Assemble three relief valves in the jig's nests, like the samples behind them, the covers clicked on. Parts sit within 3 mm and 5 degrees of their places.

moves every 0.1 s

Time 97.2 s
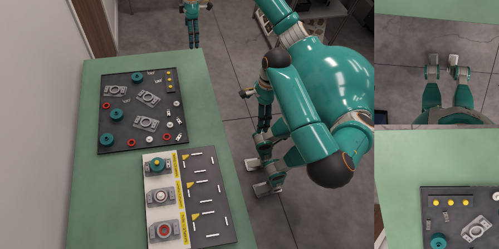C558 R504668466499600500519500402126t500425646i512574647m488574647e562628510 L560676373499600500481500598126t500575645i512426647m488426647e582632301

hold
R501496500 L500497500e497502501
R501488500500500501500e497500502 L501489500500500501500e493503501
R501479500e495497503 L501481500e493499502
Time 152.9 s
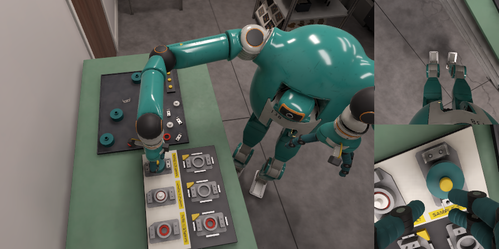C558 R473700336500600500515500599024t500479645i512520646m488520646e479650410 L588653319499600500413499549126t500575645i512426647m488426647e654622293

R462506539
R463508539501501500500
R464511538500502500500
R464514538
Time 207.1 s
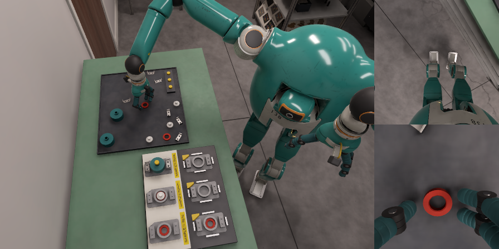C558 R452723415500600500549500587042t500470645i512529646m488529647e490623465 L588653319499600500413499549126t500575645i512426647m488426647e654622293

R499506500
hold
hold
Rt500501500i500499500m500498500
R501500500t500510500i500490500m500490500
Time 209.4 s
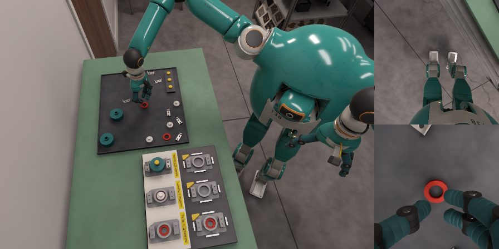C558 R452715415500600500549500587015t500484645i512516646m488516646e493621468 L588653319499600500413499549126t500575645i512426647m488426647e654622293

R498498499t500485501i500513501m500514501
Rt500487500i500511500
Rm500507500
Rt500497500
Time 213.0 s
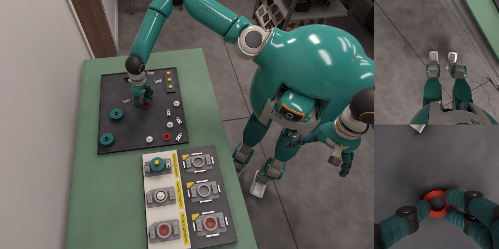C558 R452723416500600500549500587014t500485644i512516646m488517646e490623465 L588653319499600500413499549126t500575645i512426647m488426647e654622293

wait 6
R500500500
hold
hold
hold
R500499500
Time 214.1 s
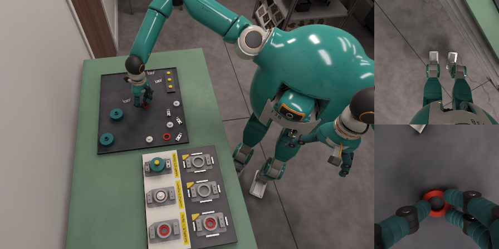C558 R452723416500600500549500587013t500485644i512515646m488516646e490623465 L588653319499600500413499549126t500575645i512426647m488426647e654622293

hold
hold
R500499500
hold
R500499500
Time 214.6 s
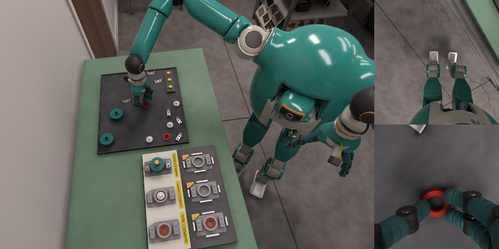C558 R452723416500600500549500587013t500485644i512515646m488516646e491623465 L588653319499600500413499549126t500575645i512426647m488426647e654622293

R500498500
R500497500
R500497500
R500496500
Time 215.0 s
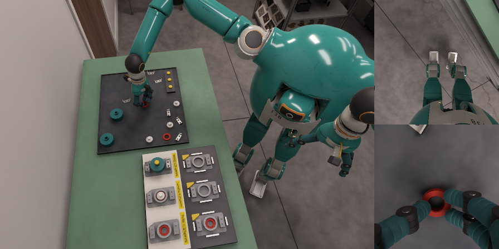C558 R452721416500600500549500587013t500485644i512515646m488516646e491623466 L588653319499600500413499549126t500575645i512426647m488426647e654622293

R500495500
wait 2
R500500500
hold
R500499499
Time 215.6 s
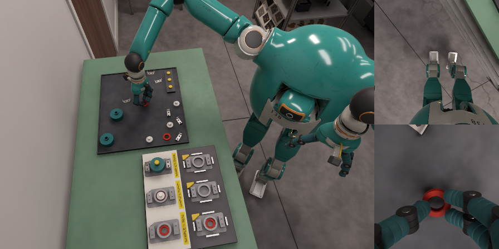C558 R452720416500600500549500587013t500485644i512515646m488516646e491622466 L588653319499600500413499549126t500575645i512426647m488426647e654622293

R504494493500499500500
R510489484500497500500
R517487473500496500500
R523488464500496500500
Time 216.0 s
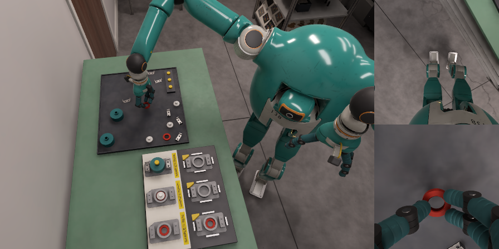C558 R457716409500600500546500589013t500485644i512515646m488516646e491622465 L588653319499600500413499549126t500575645i512426647m488426647e654622293

R525491459500495500500
R526493457500495500500
R526494457500495500500
R526495457500495500500
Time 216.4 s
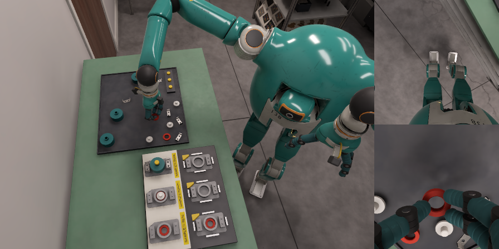C558 R469713390500600500539500592013t500485644i512515646m488516646e486626458 L588653319499600500413500549126t500575645i512426647m488426647e654622293

R526497457500495500500
R527498457500495500500e486511466
R527497456500495500500e488510462
R526497457500495500500
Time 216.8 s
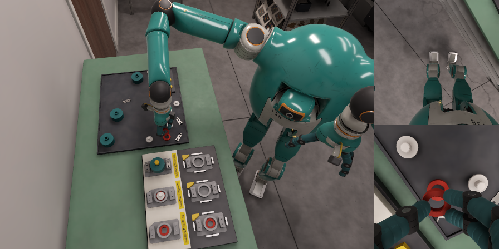C558 R481711371500600500532500595013t500485644i512515646m488516646e480631443 L588653319499600499413499549126t500575645i512426647m488426647e654622293

R527500457500495500500
R526498456499495500500
R527500457499495500500
R527500457500495500500
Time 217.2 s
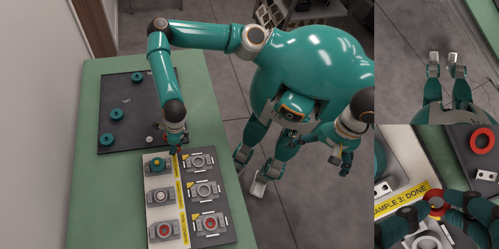C558 R493711352500600500524500597013t500485644i512515646m488516646e478637424 L588653319499600500413500549126t500575645i512426647m488426647e653622293

R527501457500495500500e505508453
R527502456499495500500e508506453
R527502457499495500500
R527504458500495500500t500501500
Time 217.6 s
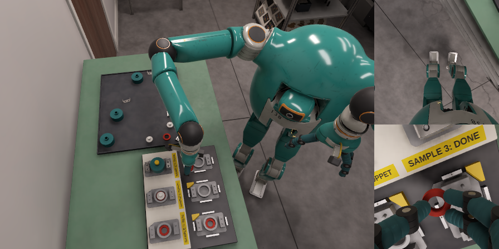C558 R505712333500600500517500599013t500485644i512515646m488516646e481641403 L588653319499600500413500549126t500575645i512426647m488426647e653622293

R525502459500495500500
R523505464500495500500
R517506473499496500500
R511506482
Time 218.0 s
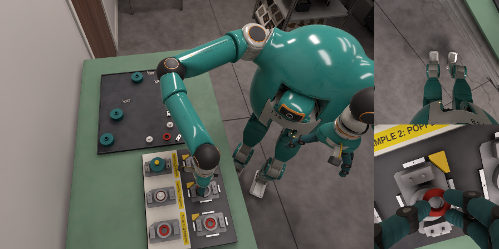C558 R515714317500600500510500600013t500485644i512515646m488516646e488644386 L588653319499600500413499549126t500575645i512426647m488426647e653622293

R505504491499499500500
hold
R500500500
hold
hold
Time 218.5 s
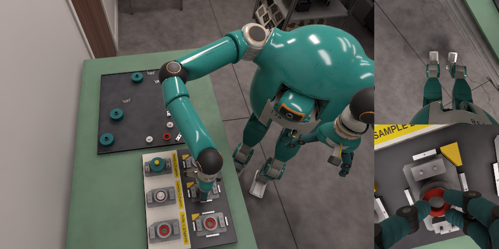C558 R516715315500600500509500600013t500485644i512515646m488516646e489645384 L588653319499600500413499549126t500575645i512426647m488426647e654622293

Re500510500
Re500522501
Re501528501
Re502529501
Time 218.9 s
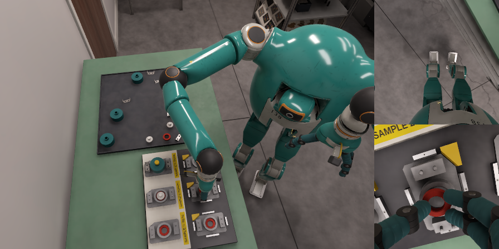C558 R516714315500600500509500600013t500485644i512515646m488516646e489653385 L588653319499600500413499549126t500575645i512426647m488426647e654622293

Re503529500
Re505528499
Re507528498
R500500500e509528498
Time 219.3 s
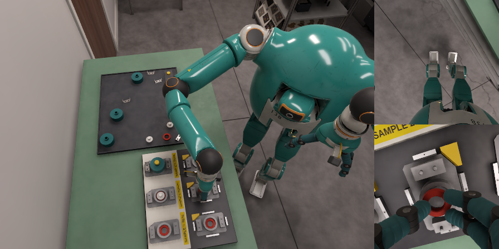C558 R516714315500600499509501600013t500485644i512515646m488516646e491665385 L588653319499600500413499549126t500575645i512426647m488426647e654622293

R500501501501500500500e511528497
Ri500498499m500499499e512527496
R500501500e513525496
Rt500502499e509517497
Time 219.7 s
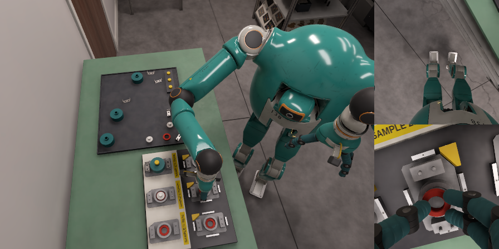C558 R516715315501600500509500600013t500485645i512515646m488516646e496677384 L588653319499600500413499549126t500575645i512426647m488426647e654622293

hold
Rm500499500
hold
hold
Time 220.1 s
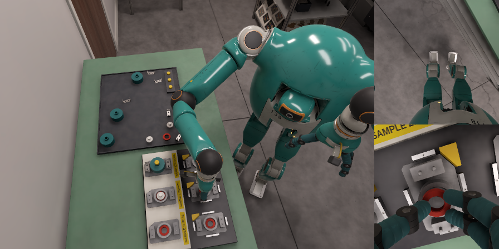C558 R516715315500600500509500600013t500485644i512515646m488516646e497679383 L588653319499600500413499549126t500575645i512426647m488426647e654622293

R502501501
R503502501e498497501
R502504500e497494502
R501504500e497494502
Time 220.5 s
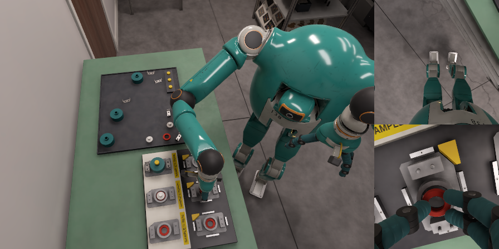C558 R517715315500600500509500600013t500485644i512515646m488516646e496678384 L588653319499600500413499549126t500575645i512426647m488426647e654622293

R500505500e497496502
R500506500e497497501
hold
hold
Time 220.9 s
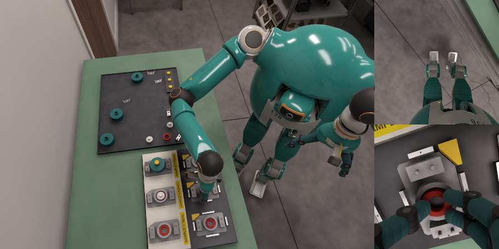C558 R517718315500600500509500600013t500485644i512515646m488516646e495676384 L588653319499600500413499549126t500575645i512426647m488426647e654622293

hold
hold
R500501500
Rt500499500i500499500m500500499e497495501
R500501500t500496500i500503500m500502500
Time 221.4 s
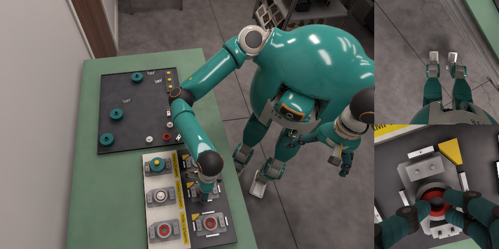C558 R517718315500600500509500600013t500485644i512515646m488516646e495675385 L588653319499600500413499549126t500575645i512426647m488426647e654622293

R500499500t500494501i500505501m500504501e497492500
R500494500e496489500
R500487500e495486499
R500484500e495483498
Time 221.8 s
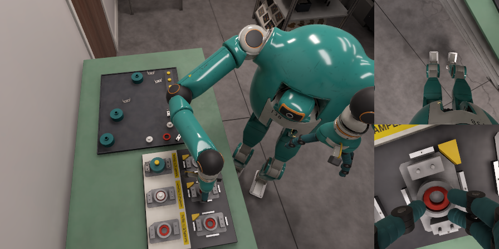C558 R517715315500600500509500600023t500480645i512519647m488519647e493671384 L588653319499600500413499549126t500575645i512426647m488426647e654622293

R500483500e495480498
R500488500
hold
R500500500500500500500
